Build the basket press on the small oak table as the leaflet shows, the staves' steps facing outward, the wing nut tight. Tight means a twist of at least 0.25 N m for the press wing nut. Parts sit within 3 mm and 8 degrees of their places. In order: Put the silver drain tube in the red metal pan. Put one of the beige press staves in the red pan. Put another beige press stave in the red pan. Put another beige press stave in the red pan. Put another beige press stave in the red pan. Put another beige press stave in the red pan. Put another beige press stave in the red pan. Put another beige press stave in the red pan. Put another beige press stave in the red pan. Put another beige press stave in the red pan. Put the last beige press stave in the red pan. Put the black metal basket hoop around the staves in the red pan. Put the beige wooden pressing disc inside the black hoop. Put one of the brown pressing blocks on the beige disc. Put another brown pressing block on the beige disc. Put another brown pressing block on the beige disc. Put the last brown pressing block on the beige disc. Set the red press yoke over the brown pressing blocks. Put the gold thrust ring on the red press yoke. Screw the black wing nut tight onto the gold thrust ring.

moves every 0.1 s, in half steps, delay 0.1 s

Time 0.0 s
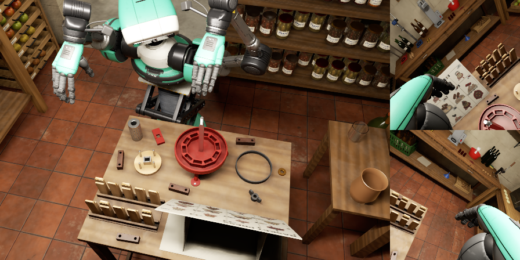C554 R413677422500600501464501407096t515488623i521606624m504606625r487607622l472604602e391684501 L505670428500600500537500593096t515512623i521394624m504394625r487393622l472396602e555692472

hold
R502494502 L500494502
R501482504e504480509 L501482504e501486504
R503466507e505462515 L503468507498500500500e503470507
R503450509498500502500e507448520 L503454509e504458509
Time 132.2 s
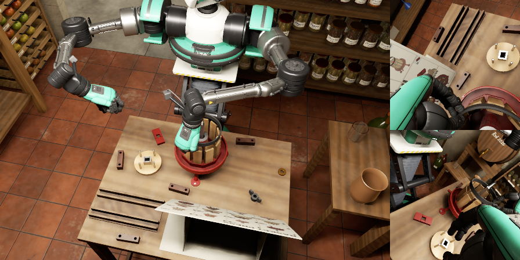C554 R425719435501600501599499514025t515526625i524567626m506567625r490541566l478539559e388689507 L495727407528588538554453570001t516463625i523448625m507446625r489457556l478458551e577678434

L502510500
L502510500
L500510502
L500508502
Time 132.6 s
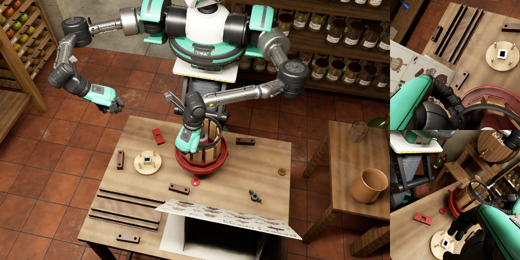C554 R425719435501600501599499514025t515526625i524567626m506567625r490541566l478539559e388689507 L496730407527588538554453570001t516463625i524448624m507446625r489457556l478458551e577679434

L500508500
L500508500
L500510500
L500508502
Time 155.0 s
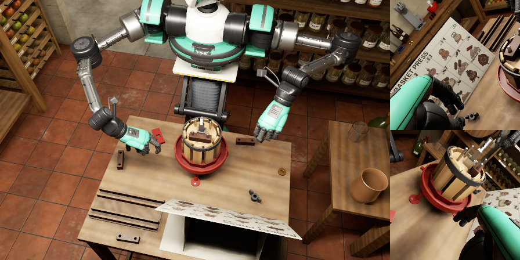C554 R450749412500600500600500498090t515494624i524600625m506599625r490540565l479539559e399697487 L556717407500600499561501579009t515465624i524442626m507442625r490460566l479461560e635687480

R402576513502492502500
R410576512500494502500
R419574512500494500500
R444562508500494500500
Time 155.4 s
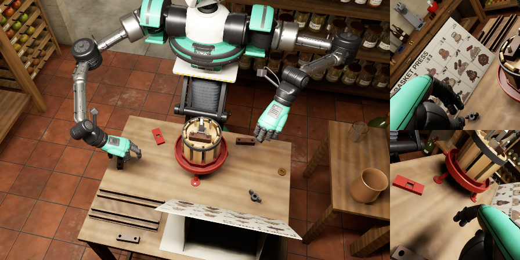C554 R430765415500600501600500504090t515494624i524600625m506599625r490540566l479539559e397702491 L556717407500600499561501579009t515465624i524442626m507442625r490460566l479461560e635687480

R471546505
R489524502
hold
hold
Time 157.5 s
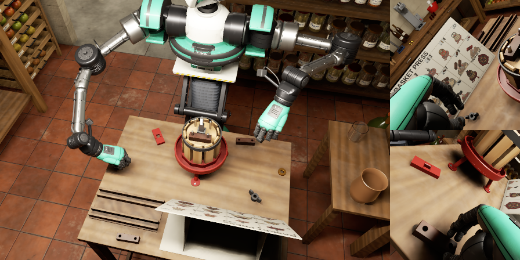C554 R424780415500600501600500507021t515527625i524562626m506563626r490540566l479539559e400708489 L556717407500600499561501579009t515465624i524442626m507442625r490460566l479461560e635687480

Rt501507497i499494498m500497498r500500499l500500499
Rt502514495i499492497m500494497r500500497l500500497
Rt502518495i498491498m499492497l501500497
Rt502517495i499491497r500500497
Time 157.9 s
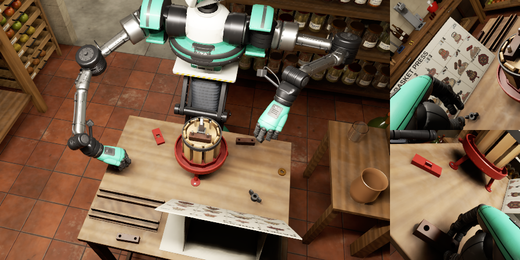C554 R424781415500600501600500507018t515529624i524561625m507562625r490540565l479539558e400708489 L556717407500600499561501579009t515465624i524442626m507442625r490460566l479461560e635687480

Rr500500497l501501498
Rl500500498
Ri498491497r500500497l500500498
Rr500500497l500500498
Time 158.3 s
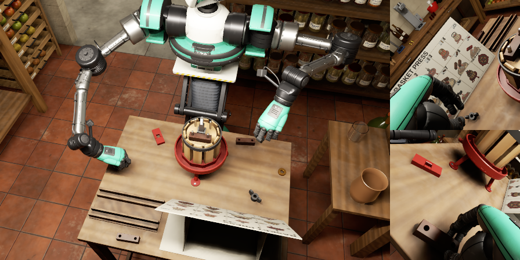C554 R424781415500600501600500507017t515529624i524561625m506561625r490540561l479539555e400708489 L556717407500600499561501579009t515465624i524442626m507442625r490460566l479461560e635687480

hold
Rm500493497r500501498l500501498
hold
R500492500
R502482500r499501499l500501499
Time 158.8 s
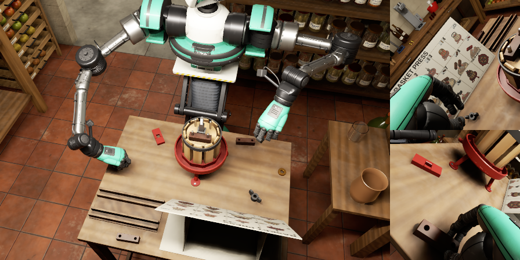C554 R424781415500600501600500507017t515529624i524561625m506561625r491540558l479540552e400708489 L556717407500600499561501579009t515465624i524442626m507442625r490460566l479461560e635687480

R512460502500496500500
R526440505500488500500
R550422513500478500500r500501499l500501499
R575416526502472500500
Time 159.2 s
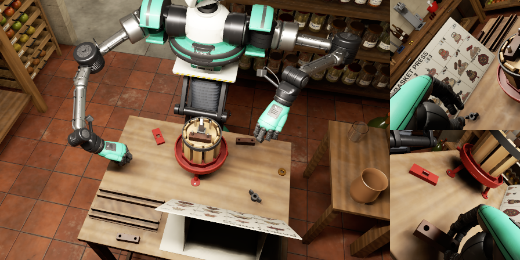C554 R428771416500600501599500512017t515529624i524561625m506561625r490541557l478541551e399706489 L556717407500600499561501579009t515465624i524442626m507442625r490460566l479461560e635687480

R592414533502468500500e497468493
R597416534500464500500r500501499e503466486
R599416534500462500500
R600418532502460498500
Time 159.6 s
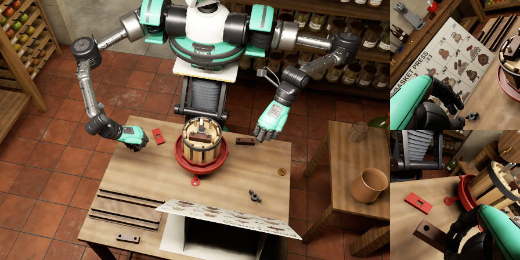C554 R446754422499600500593501536017t515529624i524561625m506561625r490542556l478542551e398700489 L556717407500600499561501579009t515465624i524442626m507442625r490460566l479461560e635687480

R598418530502458498500
R601418528502456498500
R602420529502456500500e549470444
R604422529502458500500e557466441
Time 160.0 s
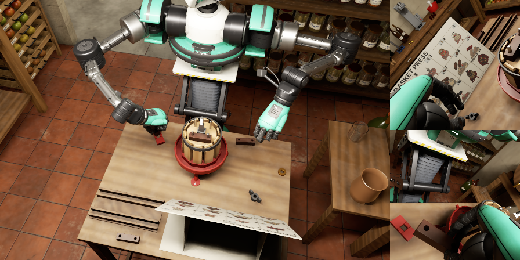C554 R467737429500600501578500562017t515529624i524561625m506561625r490543556l478542551e404695480 L556717407500600499561501579009t515465624i524442626m507442625r490460566l479461560e635687480

R608428530500460500500e563468444
R611434528500460498500e576472443
R616442523500460498500e592472440
R619450516502460500500e606472444
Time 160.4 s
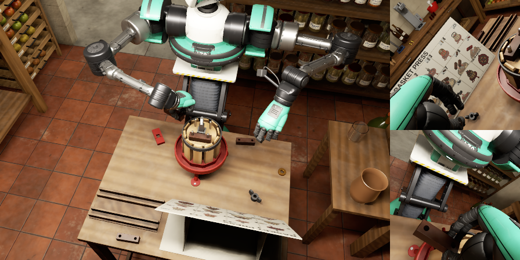C554 R490722435499600501557500583017t515529624i524561625m506561625r490543556l478542551e417688469 L556717407500600499561501579009t515465624i524442626m507442625r490460566l479461560e635687480

R615468494502458500500e625468450
R606486466500458500500e637460462
R573506458498466498500e612478476
R535524462498476500500e575492489
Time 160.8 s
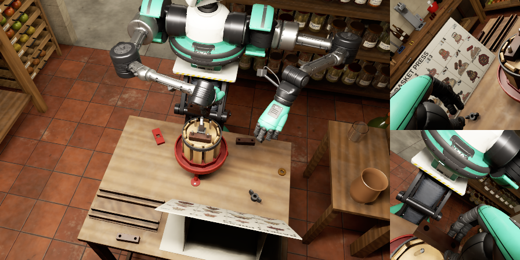C554 R513716432499600501530499595017t515529624i524561625m506561625r490543556l478542551e443681458 L556717407500600499561501579009t515465624i524442626m507442625r490460566l479461560e635686480

R507520475498486500500e535496496
Re513496498
R496502499
hold
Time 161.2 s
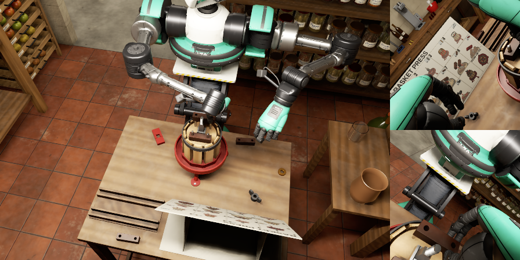C554 R515720428499600501521499598017t515529624i524561625m506561625r490543556l478542551e453680457 L556717407500600499561501579009t515465624i524442626m507442625r490460566l479461560e635687480

hold
hold
hold
R498500498
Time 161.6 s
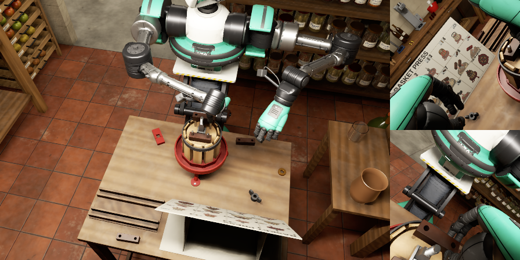C554 R515719428499600500522500598017t515529624i524561625m506561625r490543556l478542551e453680457 L556717407500600499561501579009t515465624i524442626m507442625r490460566l479461560e635687480

hold
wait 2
R502500502
R499502504502498502500e502492502
R499504508e502486500
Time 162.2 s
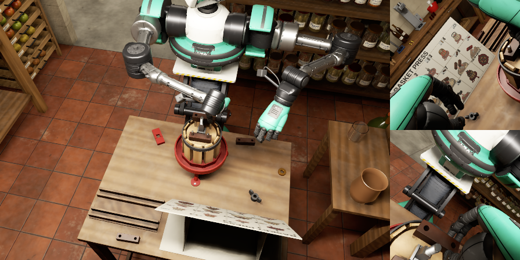C554 R515720428499600500522500598017t515529624i524561625m506561625r490543556l478542551e453680457 L556717407500600499561501579009t515465624i524442626m507442625r490460566l479461560e635687480

R499504508501496504500e502490502
R499508506e502494500
R500508502
R500508500
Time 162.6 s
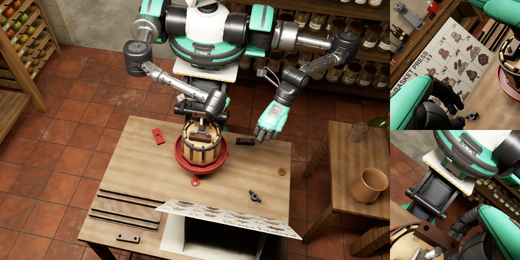C554 R515721429497600501519499598017t515529624i524561625m506561625r490543556l478542551e453678457 L556717407500600499561501579009t515465624i524442626m507442625r490460566l479461560e635687480

R500510500
R500510502
hold
hold
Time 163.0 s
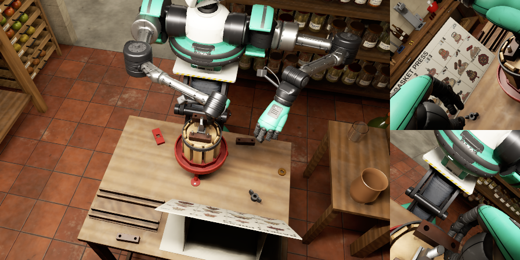C554 R515723429497600501519499598017t515529624i524561625m506561625r490543556l478542551e453679457 L556717407500600499561501579009t515465624i524442626m507442625r490460566l479461560e635687480

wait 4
R498498502
hold
R500498500
hold
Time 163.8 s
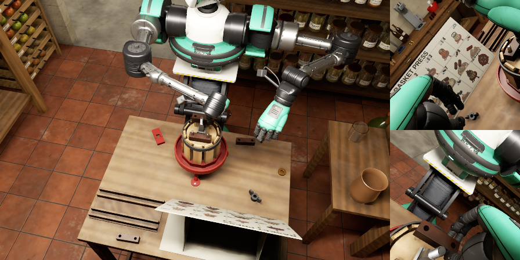C554 R514723429497600501520499598017t515529624i524561625m506561625r490543556l478542551e453679457 L556717407500600499561501579009t515465624i524442626m507442625r490460566l479461560e635687480

hold
R500514502
R500532502
R500540500t501516496i499490497m500494498
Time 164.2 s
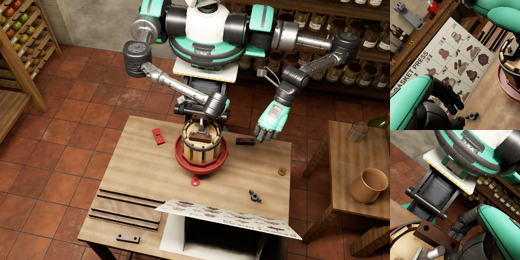C554 R515724429497600501519499598017t515529624i524561625m506561625r490543556l478542551e453680457 L556717407500600499561501579009t515465624i524442626m507442625r490460566l479461560e635687480

R500534500
R500524500
R500516500e500502500
R500510500
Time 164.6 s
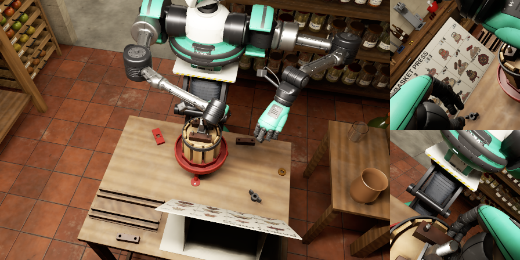C554 R515731429497600502519499598017t514529624i524560625m507561625r490543556l478542551e452683457 L556717407500600499561501579009t515465624i524442626m507442625r490460566l479461560e635687480

hold
hold
hold
R500500500t501510497i499494498m500496498 L498510510500508500500t500504500i500495500m500495501
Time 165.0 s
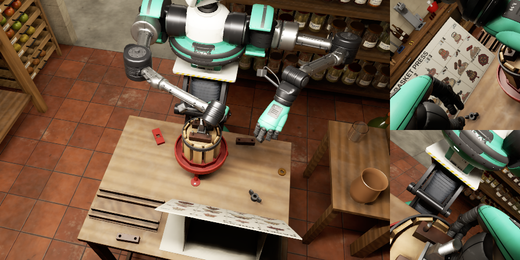C554 R515732429497600501520499598017t514529624i524560625m507561625r490543556l478542551e452683457 L556717407500600499561501579009t515465624i524442626m507442625r490460566l479461560e635686480

R500498500t500502500i500499500m500499500 L498524522500518500500t500510500i500490500m500490501
Rt500499500i500501500m500501500 L499550540500532500500t500515500i500485500m500485500
R500496500t500499500i500502500m500502500 L498572557500542500500t500517500i500483500m500483500
R500484500t500498500i500502500m500502500 L498588567500548500500t500518500i500482500m500482500
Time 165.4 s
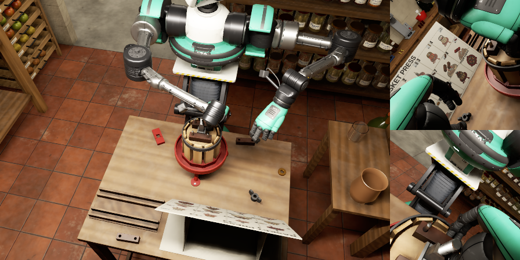C554 R515732429497600501520499598020t514527625i525562626m507562625r490543556l478542551e452683457 L556724413500600499573501568032t515476625i524430626m507430625r490460566l479461560e636687484

R500464502t500498500i500502500m500503500 L498592569500552500500t500518500i500482500m500482500e511512539
R503440509500504500500t500495500i500507500m500507500r500499502l500499502e497470504 L497594571500554500500t500519500i500482500m500482500e506512532
R499424518500510500500t501497500r500499503l500499503e482462507 L498596569502554500500t500517500i500483500m500482500e504508521
R472422531500528500500i499505500r500498507l501498506e434462516 L498594567500554500500t500514499i499487499m500486500e501502508
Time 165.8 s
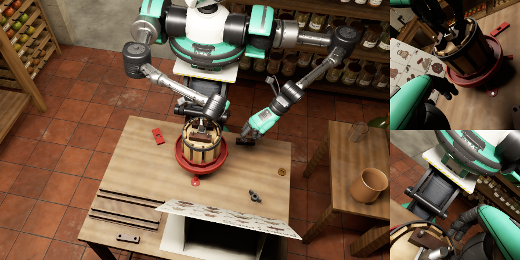C554 R515723430497600501521499598028t514524625i525566626m507568625r490542557l478541552e452680457 L555744427500600499593500536078t515499625i524406626m507407626r490460566l479461560e638690492

R438440541500548498500r500499506l500499503e383474529 L498598567500552500500e498504498
R402464533500558498500e355488547 L495592560500544500500t500504499i500497499e497506491
R379486519500560498500r500500502l500500502e354502563 L495586550500536500500
R371502507500560498500r500500502e364508577 L498568534500526500500
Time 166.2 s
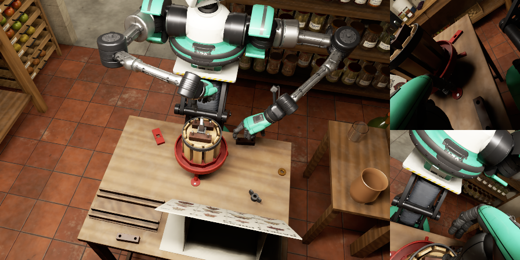C554 R501712437498600501552500585032t515523625i524570626m507570625r490541563l478540555e432674463 L555764440500600499600500503096t515510624i524396625m507396626r490460566l479461560e638691493

R374508501500560498500r500500502e376512587 L501546518500516500500
R376508500500560500500t500501500r500500502l500500502e394512592 L501522506500508500500
R374512499502558500500e409516595
R372512499500556500500e424516596
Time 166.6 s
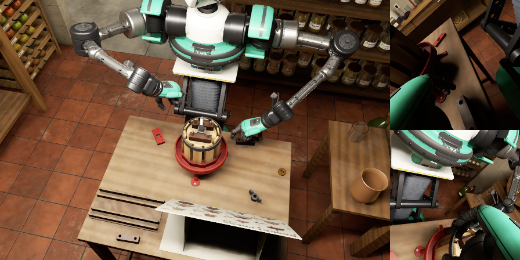C554 R474714437499600501583500556032t515523625i524570626m507570625r490540565l478540558e406676480 L555773443499600499600500492096t515510624i524396625m507396626r490460566l479461560e637692489

R372512499500550500500l501499501e438516594
R374512499500544500500e452516585
R376510498500536500500e464514575
R381512497500526502500e478514555
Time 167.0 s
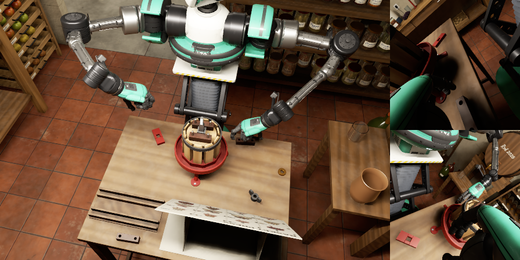C554 R448717436500600501597499523031t515524625i524570626m507570625r490540566l479539560e392680499 L554772443500600499600500492096t515510624i524396625m507396626r490460566l479461560e637692489

R391510496500516502500e485510540
R415508497
R443504498
R474502499
